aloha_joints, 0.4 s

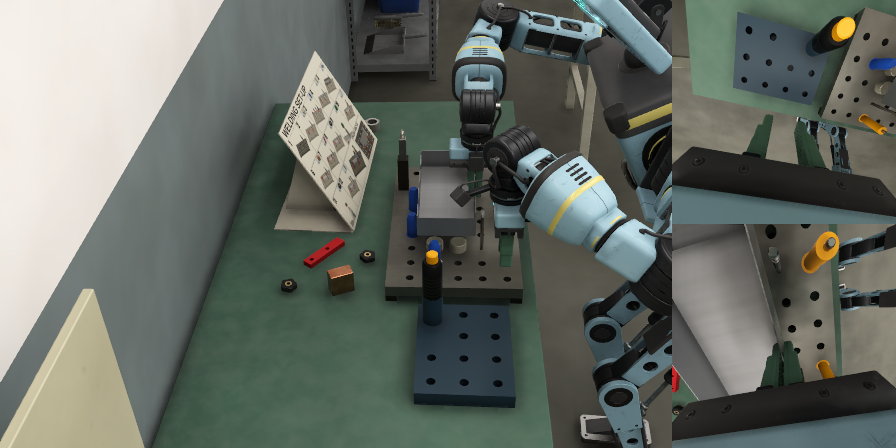R joints 131 8 -100 97 -77 80 -3, 434 36 123, 1 1 -100, -100 0 -1, 3. L joints 133 77 -81 117 105 -110 42, 391 399 236, 1 0 -100, 0 -100 0, 31. Torso joints 408. Base. Camera 493 1579 1165, 13 -80 -59, -99 -11 -7
[2.318, 1.351, -1.420, 2.041, 1.825, -1.917, 0.735, 0.29, 2.283, 0.134, -1.749, 1.696, -1.349, 1.396, -0.046, 0.03, 0.408, 0.000, 0.000, 0.000]

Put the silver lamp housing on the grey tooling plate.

[2.318, 1.352, -1.420, 2.042, 1.825, -1.917, 0.736, 0.29, 2.273, 0.133, -1.760, 1.706, -1.371, 1.381, -0.034, 0.00, 0.408, 0.000, 0.000, 0.000]
